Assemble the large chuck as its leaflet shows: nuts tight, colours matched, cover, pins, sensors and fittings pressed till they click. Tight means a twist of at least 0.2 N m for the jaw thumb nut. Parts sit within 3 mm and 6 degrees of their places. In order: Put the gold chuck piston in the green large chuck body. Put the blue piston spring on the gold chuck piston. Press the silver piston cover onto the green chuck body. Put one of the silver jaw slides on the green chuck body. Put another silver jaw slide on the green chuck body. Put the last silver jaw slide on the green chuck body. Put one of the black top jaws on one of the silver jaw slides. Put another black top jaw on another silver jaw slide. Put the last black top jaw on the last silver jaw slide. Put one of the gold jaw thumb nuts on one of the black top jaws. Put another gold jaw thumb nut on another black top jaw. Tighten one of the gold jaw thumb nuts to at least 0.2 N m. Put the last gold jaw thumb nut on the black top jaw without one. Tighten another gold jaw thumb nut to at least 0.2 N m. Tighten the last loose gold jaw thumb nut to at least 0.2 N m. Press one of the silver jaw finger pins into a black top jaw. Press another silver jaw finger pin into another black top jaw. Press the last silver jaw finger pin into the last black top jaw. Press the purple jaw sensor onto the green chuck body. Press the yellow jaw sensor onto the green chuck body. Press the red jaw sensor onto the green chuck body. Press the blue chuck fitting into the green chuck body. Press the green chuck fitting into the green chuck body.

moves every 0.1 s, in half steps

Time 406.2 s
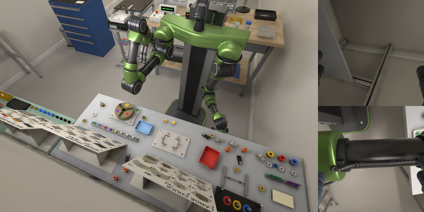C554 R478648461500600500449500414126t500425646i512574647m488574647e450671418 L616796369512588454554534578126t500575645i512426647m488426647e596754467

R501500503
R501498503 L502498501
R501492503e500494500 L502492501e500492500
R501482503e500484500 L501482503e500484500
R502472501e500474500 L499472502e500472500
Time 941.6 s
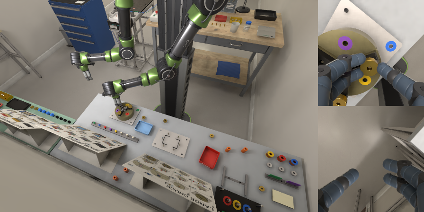C554 R350709482501600500533500406034t500474646i512525647m488525646e441648476 L419714417499600500488500599016t500517645i512484646m488483647e504638414

L504498502500550500500
L504498502500550500500
L504498502500552500500
L504498502500552500500
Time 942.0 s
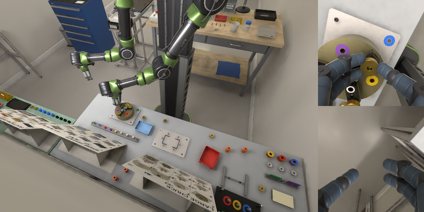C554 R350709482501600500533500406034t500474646i512525647m488525646e441648476 L419714417499600500517500599016t500517645i512484646m488483647e499635413

L504498502500552500500
L504498500500550500500
L504498500500550500500
L504496500500550500500
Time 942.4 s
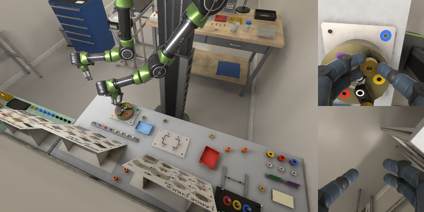C554 R350709482501600500533500406034t500474646i512525647m488525646e441648476 L419714417499600500545500589016t500517645i512484646m488483647e493632413

L504498500498552499500
L504498500498552499500
L504498502498552499500
L504498502500550500500
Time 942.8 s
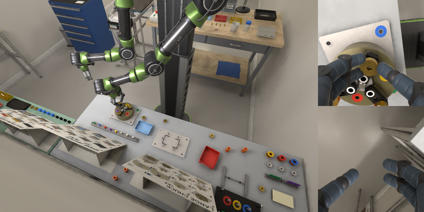C554 R350709482501600500533500406034t500474646i512525647m488525646e441648476 L419714417499600500569501572016t500517645i512484646m488483647e488628414

L504498502500550500500
L504498500500550500500
L504498500500550500500
L504498500500552500500
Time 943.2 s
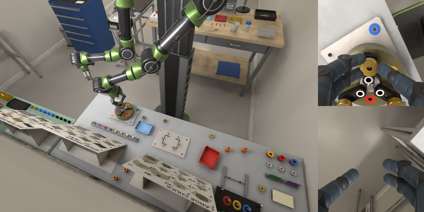C554 R350709482501600500533500406034t500474646i512525647m488525646e441648476 L419714417499600500587501549016t500517645i512484646m488483647e484625415

L504498500498552499500
L504498500498552499500
L504498500498550499500
L504498500500550500500
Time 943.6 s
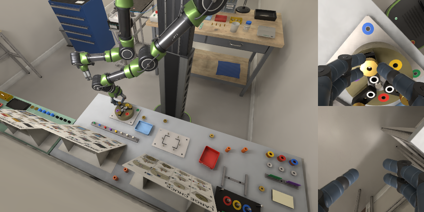C554 R350709482501600500533500406034t500474646i512525647m488525646e441648476 L419714417499600500598501522016t500517645i512484646m488483647e481622417

L504498500500550500500
L504498500500552500500
L504498500498552499500
L504498500498552499500
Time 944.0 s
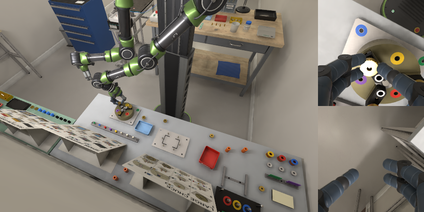C554 R350709482501600500533500406034t500474646i512525647m488525646e441648476 L419714417499600501600501492016t500517645i512484646m488483647e481622420

L504496500500550500500
L504496500499550502500t500489496i500510496
L504498500499550502500
L504498500497550501500
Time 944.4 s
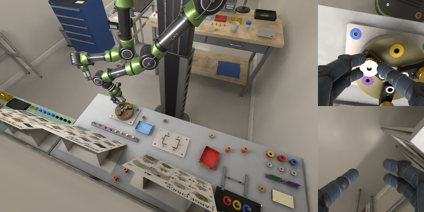C554 R350709482501600500533500406034t500474646i512525647m488525646e441648476 L419714417499600501593501464016t500517645i512485646m488483647e483624422

L503498499498550499500
L502498501500552500500
L502498501500552500500
L504498500499552502500
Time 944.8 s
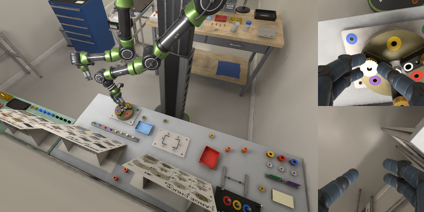C554 R350709482501600500533500406034t500474646i512525647m488525646e441648476 L419714416500600501579501438016t500517645i512485646m488483647e486627424

L504498500499550502500
L504498500499550502500
L503498499498550499500
L503498499498552499500
